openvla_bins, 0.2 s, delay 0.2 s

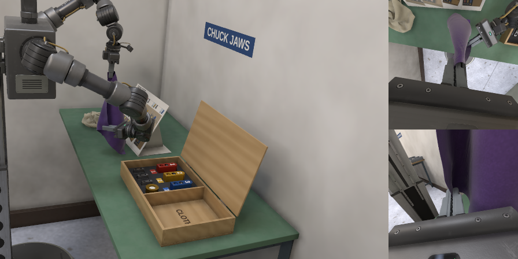R -432 -9 1937, -95 -11 30, 32 -34 88, 2. L -400 -261 1903, -18 89 42, 33 46 -83, 2. Base. Camera 880, 12 -93 -35

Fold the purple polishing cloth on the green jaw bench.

131 127 123 122 134 124 0 126 126 131 126 137 129 1 128 128 128
